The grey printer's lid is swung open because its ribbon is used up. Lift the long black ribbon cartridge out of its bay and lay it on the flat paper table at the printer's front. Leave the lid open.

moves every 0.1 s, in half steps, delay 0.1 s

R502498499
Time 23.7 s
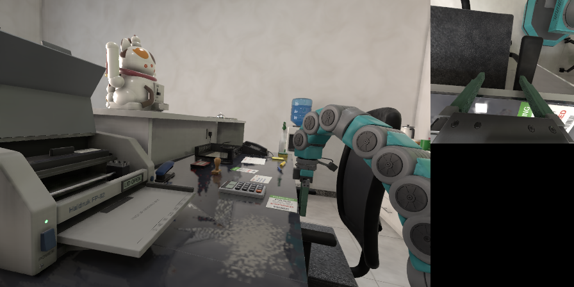C505 R580573441500600500470500405080e599508385

R502494499
R499482498e500484500
R499468498e500466500
R500454500e500456500
R502446499e500456500
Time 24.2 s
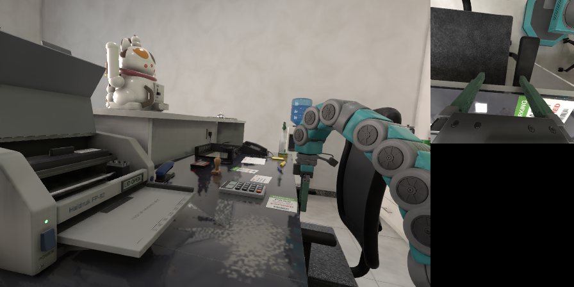C505 R580566441500600500470500405080e599501385

R502448499e500458500
R501456497e500460500
R501460497e500460500
R499460498e500460500
R500458500e500460500
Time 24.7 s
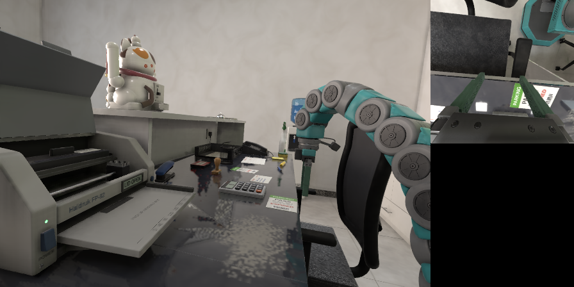C505 R580555441500600500470500405080e599492385

R502460499e500460500
R502470499e501462497
R501484497e501474497
hold
hold
